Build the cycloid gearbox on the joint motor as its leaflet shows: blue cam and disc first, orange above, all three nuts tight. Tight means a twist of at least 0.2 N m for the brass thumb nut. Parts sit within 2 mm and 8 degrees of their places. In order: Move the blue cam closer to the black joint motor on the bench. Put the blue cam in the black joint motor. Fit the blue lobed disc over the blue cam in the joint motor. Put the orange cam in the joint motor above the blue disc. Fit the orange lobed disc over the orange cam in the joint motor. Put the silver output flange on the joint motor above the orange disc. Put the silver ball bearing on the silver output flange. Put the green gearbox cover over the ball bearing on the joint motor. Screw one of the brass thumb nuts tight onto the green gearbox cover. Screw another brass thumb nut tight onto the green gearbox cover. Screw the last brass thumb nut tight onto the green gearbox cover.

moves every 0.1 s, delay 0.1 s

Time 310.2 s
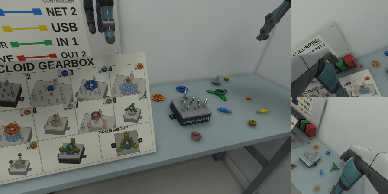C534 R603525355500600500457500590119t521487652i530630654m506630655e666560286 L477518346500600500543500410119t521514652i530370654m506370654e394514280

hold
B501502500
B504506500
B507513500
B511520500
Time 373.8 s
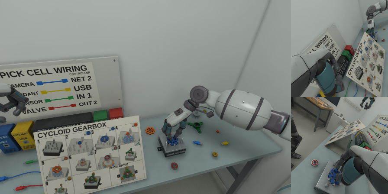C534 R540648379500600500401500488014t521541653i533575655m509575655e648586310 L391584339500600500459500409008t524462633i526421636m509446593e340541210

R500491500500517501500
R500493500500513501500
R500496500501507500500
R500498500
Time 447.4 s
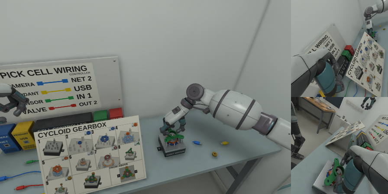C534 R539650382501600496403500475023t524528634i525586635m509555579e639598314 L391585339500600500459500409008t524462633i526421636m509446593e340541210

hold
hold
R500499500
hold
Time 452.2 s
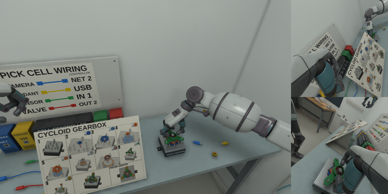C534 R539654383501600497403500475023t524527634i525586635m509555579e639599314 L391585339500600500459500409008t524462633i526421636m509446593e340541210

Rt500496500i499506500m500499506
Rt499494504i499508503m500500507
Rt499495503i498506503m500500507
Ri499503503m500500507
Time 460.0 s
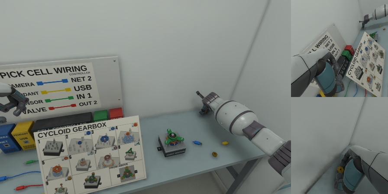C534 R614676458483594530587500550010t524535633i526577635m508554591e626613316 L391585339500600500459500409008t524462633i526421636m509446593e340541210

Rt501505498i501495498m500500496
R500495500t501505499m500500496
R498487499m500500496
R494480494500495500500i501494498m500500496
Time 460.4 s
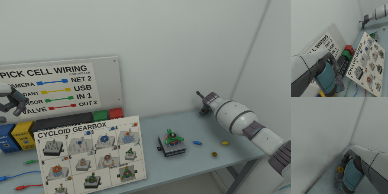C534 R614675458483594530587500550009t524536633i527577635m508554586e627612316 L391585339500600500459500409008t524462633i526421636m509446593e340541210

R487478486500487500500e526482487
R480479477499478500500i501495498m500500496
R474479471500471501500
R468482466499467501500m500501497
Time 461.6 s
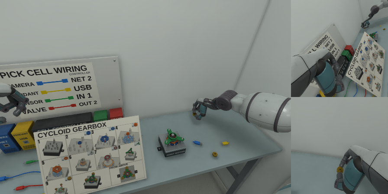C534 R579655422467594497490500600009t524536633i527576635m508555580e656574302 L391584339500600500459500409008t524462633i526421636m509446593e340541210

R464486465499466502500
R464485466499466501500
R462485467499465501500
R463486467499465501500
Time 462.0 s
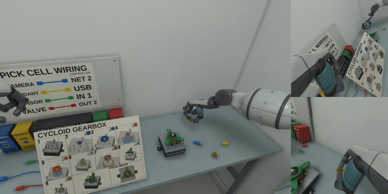C534 R565649408472594482446500584009t524536633i527576635m508555580e655577303 L391584339500600500459500409008t524462633i526421636m509446593e340541210

R464485466499466501500
R465485465499466501500
R463487464498466501500
R461489464498466501500
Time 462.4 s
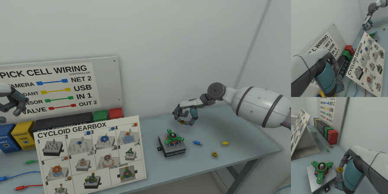C534 R551644393483594472414500550009t524536633i527576635m508555580e648588308 L391584339500600500459500409008t524462633i526421636m509446593e340541210

R460490465499466500500
R462495467499466500500
R464503468499467500500
R472511474498471500500
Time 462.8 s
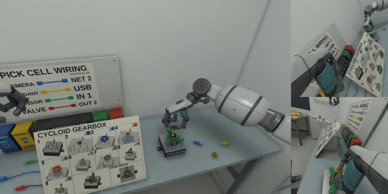C534 R536641379498594467400500506009t524536633i527576635m508555580e636599317 L391584339500600500459500409008t524462633i526421636m509446593e340541210

R482517484499477500500
R491518493499485500500
R497517497499491500500
R499513499
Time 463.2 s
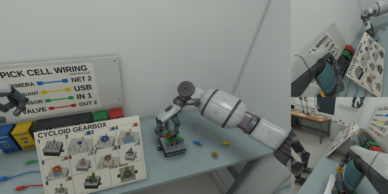C534 R530647373507594467403500478009t524536633i527576635m508555580e627606321 L391584339500600500459500409008t524462633i526421636m509446593e340541210

R499510499
R499506499
hold
hold
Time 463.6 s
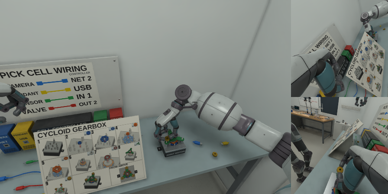C534 R530651373508594467403500476009t524536633i527576635m508555580e626607321 L391584339500600500459500409008t524462633i526421636m509446593e340541210

hold
R500501501500499500500
R500502501
R499503501
R499504501e500498501
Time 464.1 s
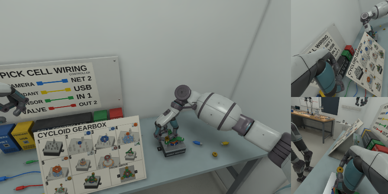C534 R530652373508594467403500475009t524536633i527576635m508555580e626608321 L391584339500600500459500409008t524462633i526421636m509446593e340541210

R499505500
R500506500501500499500
R500507499
R500506500500500500500
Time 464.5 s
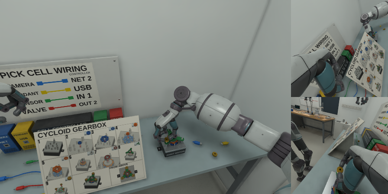C534 R530654373509594467403501475009t524536633i527575634m508555580e626607321 L391585339500600500459500409008t524462633i526421636m509446593e340541210

R500505500t500506498i500495499m500501499
hold
R500500500
R500500499
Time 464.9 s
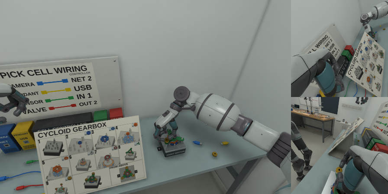C534 R530653374509594467403501475008t524538632i527575635m508556579e625607322 L391585339500600500459500409008t524462633i526421636m509446593e340541211

R500502498i501495498
Rt501506499
hold
hold
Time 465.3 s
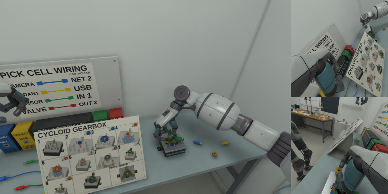C534 R530653374509594467403500475008t524537633i527574634m508556579e625607322 L391585339500600500459500409008t524462633i526421636m509446593e340541210

hold
hold
hold
hold
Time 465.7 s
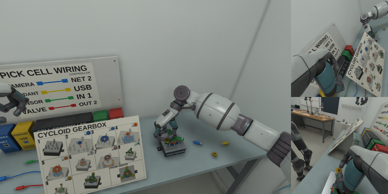C534 R530653374509594467403500475007t524538633i527574634m508556579e625607322 L391585339500600500459500409008t524462633i526421636m509446593e340541210

hold
R500503497
hold
R500502497i501495499
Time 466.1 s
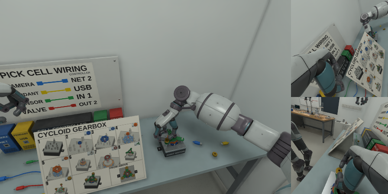C534 R530653373509594467403500475007t524538633i527574634m508556579e626607321 L391585339500600500459500409008t524462633i526421636m509446593e340541210

R501501497
hold
R501501498
hold
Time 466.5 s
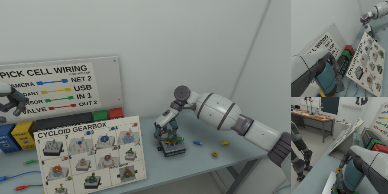C534 R530653373509594467403500475007t523538633i527574635m508556579e626607321 L391584339500600500459500409008t524462633i526421636m509446593e340541210

hold
R500501497
R499501497
R499502497
R500500499
hold
R500500498
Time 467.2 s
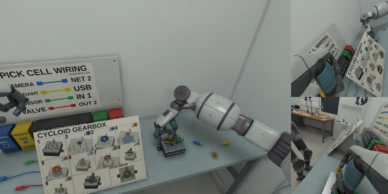C534 R530653373509594467403500475008t523537634i527574635m508556579e626607321 L391584339500600500459500409008t524462633i526421636m509446593e340541210

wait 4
R499501497
hold
R500502497
R500503497
R500499499
hold
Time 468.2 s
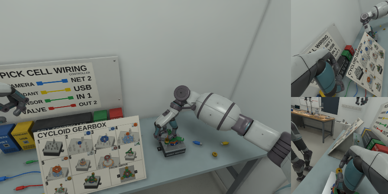C534 R530653373509594467403500475008t523537634i527574635m508556579e625607321 L391585339500600500459500409008t524462633i526421636m509446593e340541210

hold
R500500498
hold
hold
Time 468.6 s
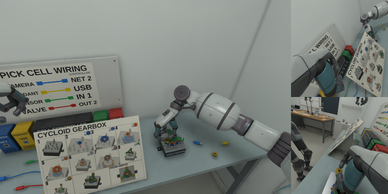C534 R530653373509594467403500475008t523537634i527574636m508556579e626607321 L391584339500600500459500409008t524462633i526421636m509446593e340541210

hold
hold
R500501497
hold
R500502497
hold
hold
R500502498
R500502499
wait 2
R500502499
R500501500
R500500499
R501500498
hold
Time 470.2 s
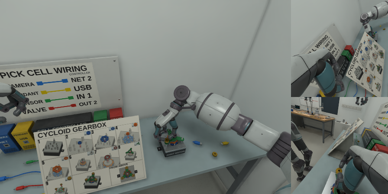C534 R530653373509594467403500475008t523537634i527574636m508556579e626607321 L391584339500600500459500409008t524462633i526421636m509446593e340541210

R501501499
hold
R500502500
R501502499t503507498i501494497
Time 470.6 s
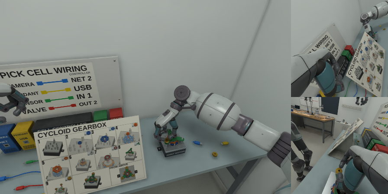C534 R530653373509594467403500475008t523537634i527574636m508556579e625607321 L391584339500600500459500409008t524462633i526421636m509446593e340541210

R501501498
R500500499
R499501500
hold
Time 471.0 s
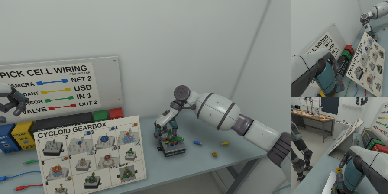C534 R530653373509594467403500475008t524537634i527574635m508556579e625607321 L391585339500600500459500409008t524462633i526421636m509446593e340541210

hold
R500502499
R500503500
R499502499
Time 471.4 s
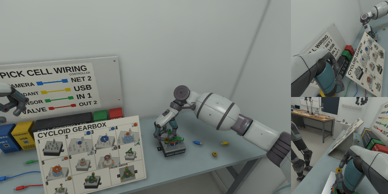C534 R529653374509594467403500475008t525537634i527574635m508556579e625607322 L391584339500600500459500409008t524462633i526421636m509446593e340541210

R499501498 L500500500
R500500499
R501500501
R501501501
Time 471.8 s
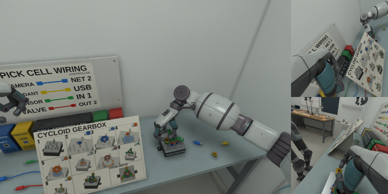C534 R529653374509594467403500475008t525537634i527574635m508556579e625607321 L391584339500600500459500409008t524462633i526421636m509446593e340541210

hold
R500502500
R500503500
hold
R500502500
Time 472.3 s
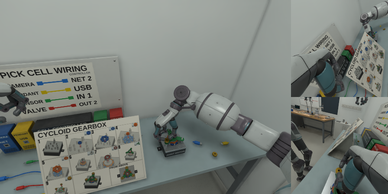C534 R529653374509594467403500475008t525537634i527575635m508556579e625608322 L391584339500600500459500409008t524462633i526421636m509446593e340541210

R501500500
hold
R501501500
hold
R500502500
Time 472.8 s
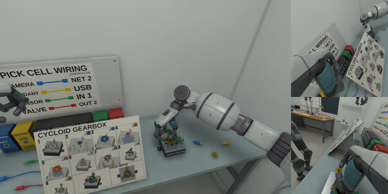C534 R530653374509594467403500475008t525537634i527575635m508556579e625607322 L391584339500600500459500409008t524462633i526421636m509446593e340541210

R500503500
R502502499t500506497
R502501498
R500501500
